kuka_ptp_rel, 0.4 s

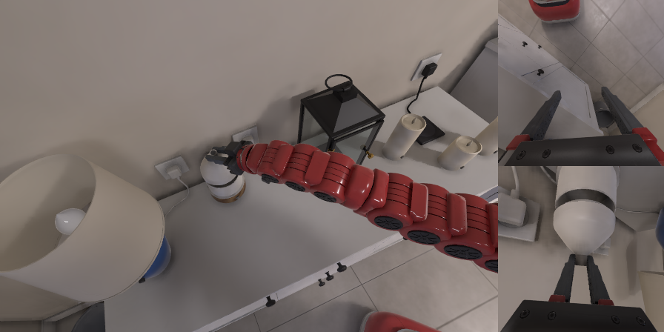R joints 32 29 -16 4 -14 -13 13, 937 -307 202, 87 -15 -47, 17 99 0, 21. L joints 38 37 -24 0 17 -36 12, 688 185 164, 0 0 -100, 0 100 0, 80. Torso joints 595. Camera 637 -18 736, 30 -45 -84, -92 -38 -12

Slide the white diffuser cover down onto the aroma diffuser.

R: PTP_REL {A1 -0.18, A2 -0.27, A3 0.26, A4 -0.17, A5 -0.23, A6 0.49, A7 -0.10}
R: GRIP(0.3)
